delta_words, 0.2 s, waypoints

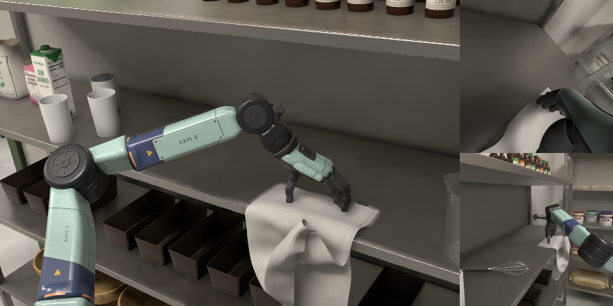R 135 625 959, 2 100 0, 97 -2 -23, 96, tips 16 -9 123, 21 106 124, 4 106 125, -13 107 121, -28 103 103. Camera 640, -4 46 89, 100 8 0

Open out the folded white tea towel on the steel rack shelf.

R left 11 down 6 near 33 cw 3 tipleft 1t498502501i500500500m499496501r500500500l500501499
